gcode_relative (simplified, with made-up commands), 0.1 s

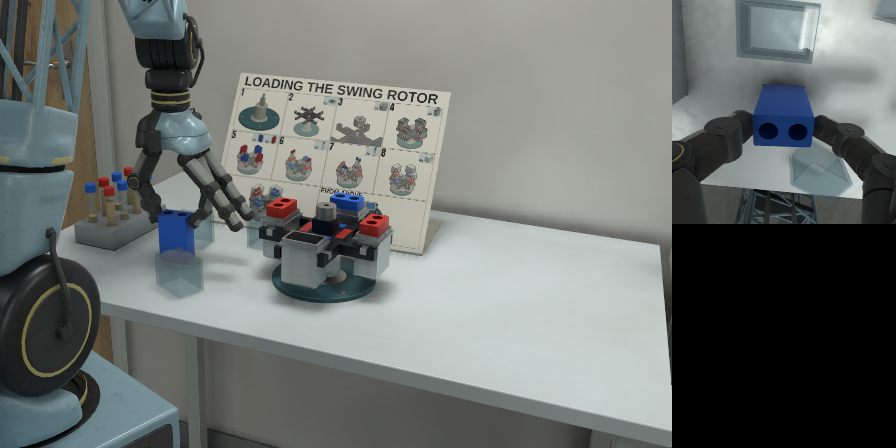R 478 292 85, 0 0 -100, 44 -90 0, 46, tips 0 -37 176, 30 114 166, 0 33 178, -30 119 162. Base. Camera -213 -663 514, 70 61 -36, 67 -74 3

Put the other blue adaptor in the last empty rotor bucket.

G91 G1 X0.0 Y0.1 Z0.8 A0.0 B0.0 C0.0 S31.3
M100 (thumb) 0.0 1.2 -0.1
M100 (index) 0.0 -1.1 0.9
M100 (middle) 0.0 -1.7 -0.4
M100 (ring) 0.0 -2.6 2.1
